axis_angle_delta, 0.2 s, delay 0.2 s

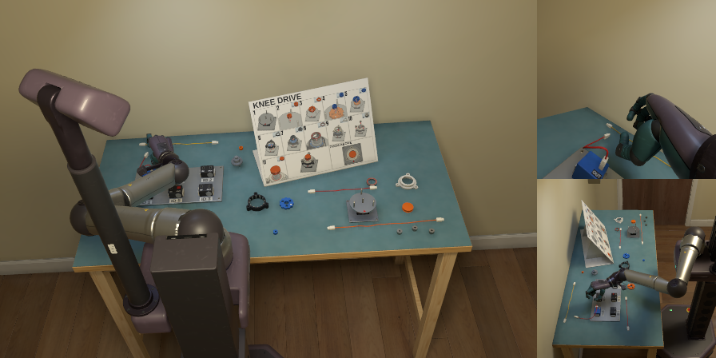R 636 259 106, 51 45 -74, 75 19 63, 12, tips 17 27 106, 18 66 108, 7 44 74, -10 40 66, -22 39 60. Base. Camera -791 -227 1429, 69 4 -72, -1 -100 -7

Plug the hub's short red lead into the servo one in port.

position: 3.4 1.8 0.2; rotation: -0.41 -0.90 -0.14 19.1; gripper: 1.2; thumb: 0.0 0.0 -0.1; index: 0.0 0.0 0.0; middle: 0.0 0.0 0.0; little: 0.0 0.0 0.0
base: 0.0 0.0 0.0
